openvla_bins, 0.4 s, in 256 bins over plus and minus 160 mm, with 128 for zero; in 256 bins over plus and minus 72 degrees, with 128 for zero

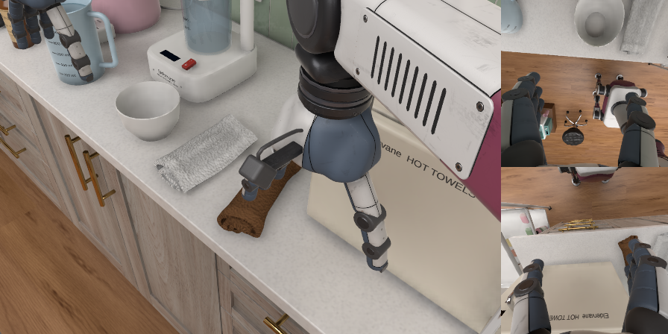R 68 48 490, 0 71 70, -72 -49 50, 126, tips 0 -75 145, 23 74 147, 0 74 147, -23 74 147. L -296 -178 730, 0 71 70, 72 49 -50, 126, tips 0 76 145, 23 -74 147, 0 -74 147, -23 -74 147. Camera 1460, 0 -71 -70

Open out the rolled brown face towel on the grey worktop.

133 132 122 128 128 128 223 128 138 128 128 118 128 128 118 128 128 118 128 147 131 138 128 145 144 224 128 118 128 128 138 128 128 138 128 128 138 128
